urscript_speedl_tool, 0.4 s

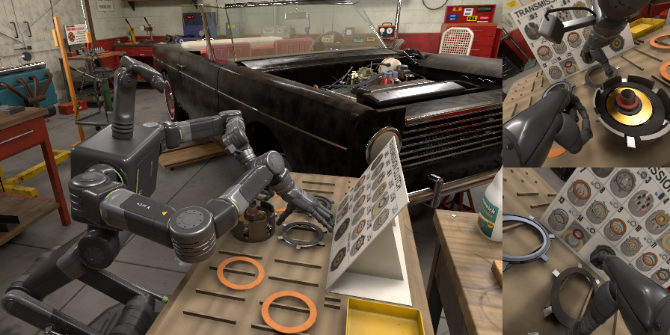R 139 591 922, 0 100 0, 99 0 -15, 96, tips 15 -27 114, 21 120 114, 4 122 116, -12 122 112, -28 116 93. L 15 580 1053, -9 95 -29, -96 0 28, 0, tips 17 -40 106, 19 -50 107, 7 -44 68, -10 -41 60, -21 -41 55. Base. Camera 642, -1 40 92, 100 3 0

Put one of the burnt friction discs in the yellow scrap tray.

speedl(in_tool([-0.001, -0.001, 0.038, 0.00, 0.00, 0.00]), a=5) # right
rq_move(0) # right
set_thumb([0.000, 0.000, 0.000]) # right
set_index([0.000, 0.000, 0.000]) # right
set_middle([0.000, 0.000, 0.000]) # right
set_ring([0.000, 0.000, 0.000]) # right
set_little([0.000, 0.000, 0.000]) # right
speedl(in_tool([0.000, 0.000, 0.000, 0.00, 0.00, 0.00]), a=5) # left
rq_move(255) # left
set_thumb([0.000, 0.000, 0.000]) # left
set_index([0.000, 0.000, 0.000]) # left
set_middle([0.000, 0.000, 0.000]) # left
set_ring([0.000, 0.000, 0.000]) # left
set_little([0.000, 0.000, 0.000]) # left
set_base([0.000, 0.000, 0.000])
